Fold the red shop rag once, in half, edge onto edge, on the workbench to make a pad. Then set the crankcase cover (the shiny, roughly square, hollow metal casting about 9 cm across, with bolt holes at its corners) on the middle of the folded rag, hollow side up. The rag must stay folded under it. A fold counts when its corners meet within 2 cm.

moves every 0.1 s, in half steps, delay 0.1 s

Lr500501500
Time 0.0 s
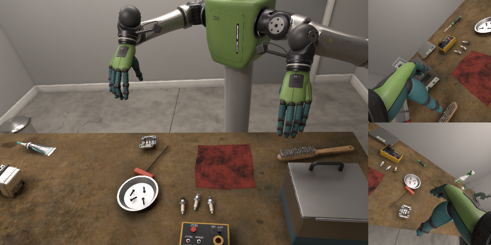C539 R444605430500600499468500405096t515488623i521606624m504606625r487607622l472604602e431595527 L558618388501600500533499594096t515512623i521394624m504394625r487393622l472396602e643600434

R511506494500498500500t500506501i500494501m500494500r500494500l500496502 L496504502t500494501i500506501m500506500r500506500l500504502
R525514487500492500500t500511501i500489501m500488500r500488500l500491504 L490510503t500489501i500511501m500512500r500512500l500509504
R543524475500486500500t500511501i500488501m500488500r500488500 L484520504500502500500t500488501i500512501m500512500r500512500
R561534466500482500500t500512500i500488500m500488500r500488500l500496502 L477526508t500488500i500512500m500512500r500512500l500504502
R573540459500478500500t500512500i500489500m500488500r500488500l501494503 L473530509500502500500t500488500i500511500m500512500r500512500l501506503
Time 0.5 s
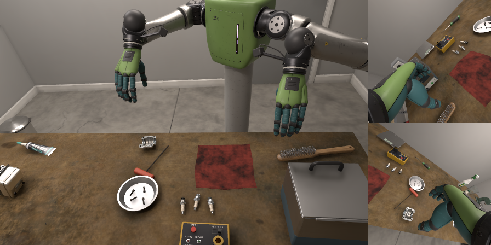C539 R450608426500600499475500403079t515500624i521593626m504594625r488594622l472596606e433597524 L555621389501600500534499594078t515500624i521407626m504406625r488406622l472404606e642601433

R577542457500476500500t500512500i500490500m500488500r500488500l501489503 L472532510500504500500t500488500i500510500m500512500r500512500l501511503
R575542458500478500500t500512500i500489500m500488500r500488500l500485502 L472532510t500488500i500511500m500512500r500512500l500515502
R576544460500478500500t500501500i500498500m500497500r500495500l500491500 L472532510500502500500t500499500i500500499m500501500r500505500l500509500
R574546461500478500500t500509499i500496499m500498499r500495500l500494500 L472536508500502500500t500491499i500505499m500502499r500504500l500506500
R573548462500478500500t500501500i500496500m500497500l500498500e540514468 L473538509499502503500t500499500i500503500m500503500r500503500l500502500
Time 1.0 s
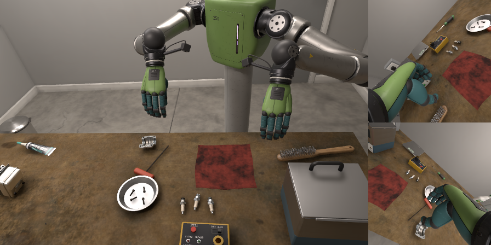C539 R471620414500600500496500400051t515514624i521579626m504579625r488578622l472581609e443602514 L548630391501600500536499593051t515486624i521420625m504420625r488422622l472419609e636611430

R568552462500478500500t500504500i500495500m500495500r500497500l500496500e533502473 L475540509499502503500t500497500i500505500m500505500l500504500
R563554465498482501500i500499500m500500501l500498500e525486478 L477542508500502500500t500498500i500503500m500504500r500502500l500502500
R556556468497484499500t501516497i500493499m500497499e522480482 L479544507500502500500t501486498i500506499
R548558475499486498500t500502500i500499500m500498500e520484483 L483544507500502500500t500499500i500501500
R541560479499490498500t500507499i500495499m500496499e521490484 L485546506t500492499i500504500m500504500
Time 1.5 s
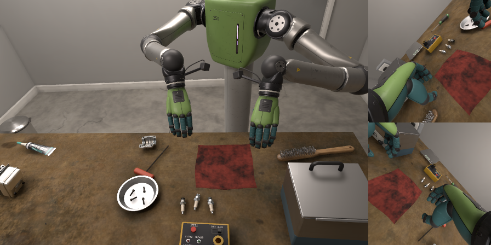C539 R488635404500600500514500401033t516525623i521572625m504575625r488575622l472577609e452602506 L541641394500600500538500593034t516475624i521428625m504425625r488425622l472423609e632618430

R535566481500492500500t499493501i500503500m500500501e521494484 L487552505t499506501i500498501m500501500
R529568482500494500500t500495501e522506486 L488554504
R526570484500494500500i500503501m500501500e526524489 L490554503500502500500m500498500
R523566488500494500500 L490548503t500502500
R519554490 L493540504
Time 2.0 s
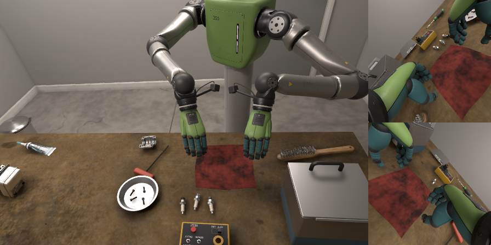C539 R497653399500600501521501402039t515520625i521574625m504574625r488575622l472577609e459602502 L538655395500600500539500592039t515480624i521426626m504426625r488425622l472423609e631624431

R512534493498498501500 L496524502
L498510501
hold
L500500500
hold
R498510496 L497510499
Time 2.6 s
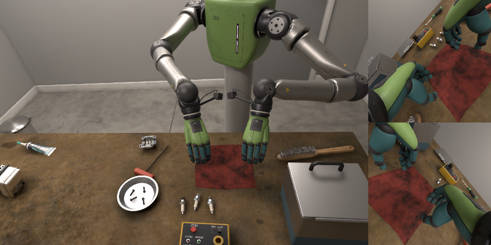C539 R499659398499600500523500403039t515520625i521574626m504574625r488575622l472577609e462607501 L537660395500600500539500592039t515480624i521426626m504426625r488425622l472423609e631626433

R496524493 L495526498
R498532492 L492536497
R496532493 L494536497
R497530495 L496532497
R499528498 L500530500
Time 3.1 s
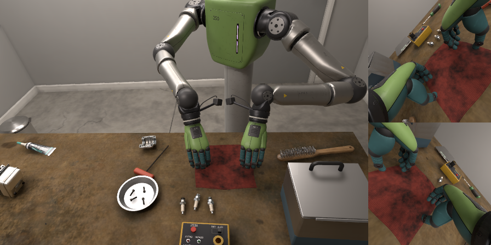C539 R498665396500600500523500403039t515520625i521574626m504574625r488575622l472577609e464610500 L536666395500600500539500592039t515480624i521426626m504426625r488425622l472423609e629630434

R500520500 L500520500
hold
R500516500502500499500
hold
Lt501499501
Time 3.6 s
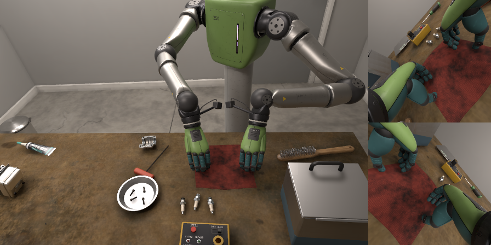C539 R498668396500600500523500403040t515519624i521573625m504574625r488575622l472577609e466612500 L535668395500600500539500592040t514481624i521426625m504426625r488425622l472423609e629631434

R498512501t500501500 L501512502m500500501
R498508501t500502500i501500500r500499500 L501508502i500501500r500501500
R500506500t500506500i500495500m500496500r500495500l500495500 L500506500t501495500i500505500m500505500r500505500l500505500
Rr500495500 Lt501494500
Rt500505500i500495500m500496500r500495500l500495500 L500506500i500506500m500505500r500505500l500505500
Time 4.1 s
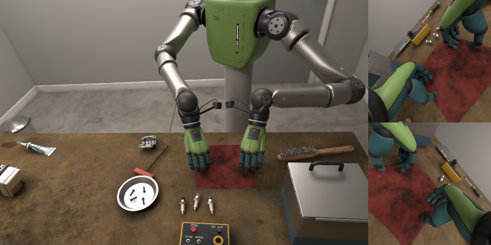C539 R498668396500600500523500403037t515520625i521573625m504573625r488573622l472576609e466612500 L535668395500600500539500592037t514480625i521428626m504427625r488427622l472424609e629631434

R498506501t500505500i500495500m500496500r500495500l500495500 Lt501494500i500506500m500505500r500505500l500505500
Rt500505500i500495500m500496500r500495500l500495500 Lt500494500i500506500m500505500r500505500l500505500
Rt500505500i500495500m500496500r500495500l500495500 Lt500494500i500506500m500505500r500505500l500505500
Rt500505500i500494500m500496501r500495500l500495500 Lt500493500i500506500m500505500r500505500l500505500
Rt500505500i500494500m500496501r500495500l500495500 Lt501493500i500506500m500505500r500505500l500505500
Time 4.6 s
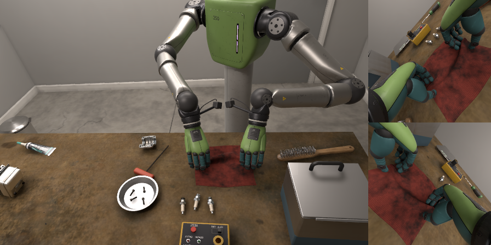C539 R498667396500600500523500403023t515527625i521565626m504566625r488564622l472566609e466612500 L535668395500600500539500592022t514473625i521437626m504436625r488436622l472434609e629631434

Rt500506500i500494500m500495500r500494500l500495500 Lt501492499i500507500m500505500r500505500l500505500
Rt500506500i500494500m500494500r500494500l500495500 Lt501492499i500507499m500505500r500505500l500505500
Rt500506500i500494500m500494500r500494500l500495500 Lt500493499i500508499m500505500r500505500l500505500
Rt501506500i500493500m500495500r500494500l500495500 Lt500495500i500507500m500505500r500505500l500505500
Rt501506499i500492499m500494499r500494500l501494500 Lt500495500i500506499m500505500r500506500l501506500
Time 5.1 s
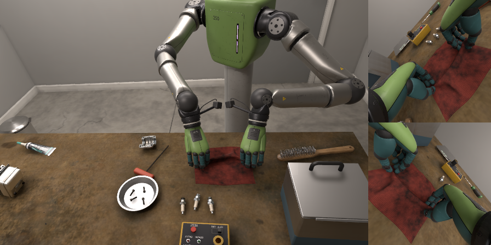C539 R499667396500600500523500403008t514534625i521557626m504558626r488556622l472559609e466612500 L535668395500600500539500592005t515465625i521445626m504443625r488443622l472441609e629631434

Rt500507499i500492498m500494499r500494500l501494500 Lt500495500i500506499m500505500r500506500l501506500
Ri500493498m500495500r500495499l500494500 Lt500494500m500505500r500506500l500506500
Rt500506500i499498499m500495500 Lt500492499m500506500
Rt500501500m500495500l500497500 Lt500492499l500503500
Rt500507498i499494498m500498499 Lt501493498m500502499
